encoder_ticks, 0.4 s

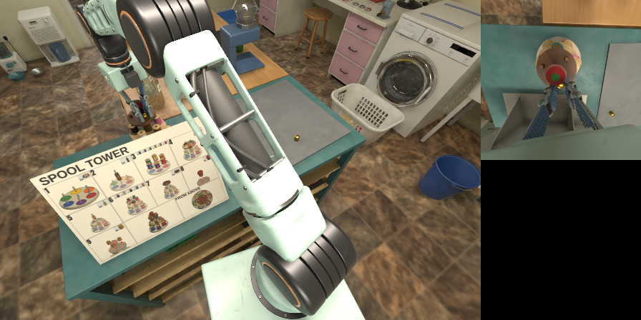R joints -22 47 2 63 -2 70 -5, 605 250 199, 0 0 -100, 49 -87 0, 18. Torso joints 430. Base. Head -18 54. Camera -11 113 697, 56 -18 -81, -30 -95 0
1792,2580,2071,2769,2029,2842,1996,18,430,0,0,2048,1848,2666

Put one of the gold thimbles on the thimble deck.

1792,2579,2071,2769,2029,2842,1996,33,430,0,0,2048,1849,2666
